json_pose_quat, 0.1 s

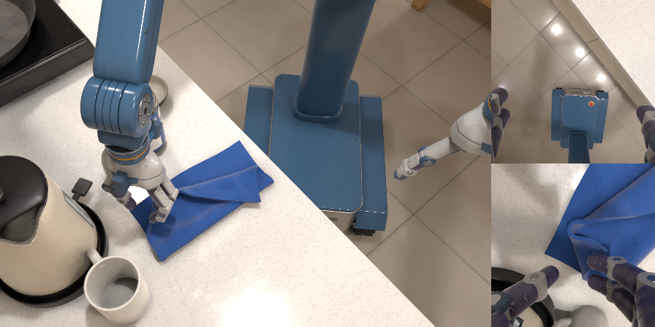R 649 -373 52, 13 0 -99, 19 98 2, 29, tips 0 -23 145, 12 23 146, -12 22 146. L 620 86 188, 0 1 -100, 1 -100 -1, 126, tips 0 75 145, 12 -74 147, -12 -74 147. Camera 967 -190 765, -50 -3 -86, -9 100 2
{"right": {"position": [0.649, -0.373, 0.052], "rotation": [0.063, 0.098, 0.993, 0.005], "gripper": 0.029, "thumb": [0.000, -0.023, 0.145], "index": [0.012, 0.023, 0.146], "middle": [-0.012, 0.022, 0.146]}, "left": {"position": [0.620, 0.086, 0.188], "rotation": [0.003, -1.000, -0.006, 0.000], "gripper": 0.126, "thumb": [0.000, 0.075, 0.145], "index": [0.012, -0.074, 0.147], "middle": [-0.012, -0.074, 0.147]}}

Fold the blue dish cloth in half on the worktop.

{"right": {"position": [0.643, -0.354, 0.093], "rotation": [0.055, 0.122, 0.991, -0.001], "gripper": 0.035, "thumb": [0.000, -0.027, 0.146], "index": [0.012, 0.026, 0.147], "middle": [-0.012, 0.026, 0.147]}, "left": {"position": [0.619, 0.087, 0.188], "rotation": [0.002, -1.000, -0.006, 0.000]}}
